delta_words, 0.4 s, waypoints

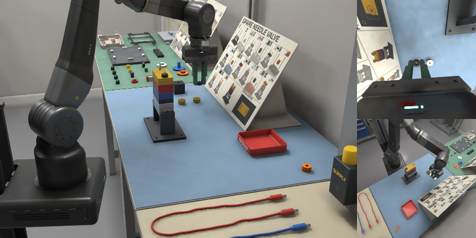R 64 501 1423, -1 100 0, -97 -1 -24, 18. Base. Camera 598, -1 41 91, 100 1 0

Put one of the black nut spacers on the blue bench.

R right 3 down 61 away 4 tipaway 0 close 3 B500500500
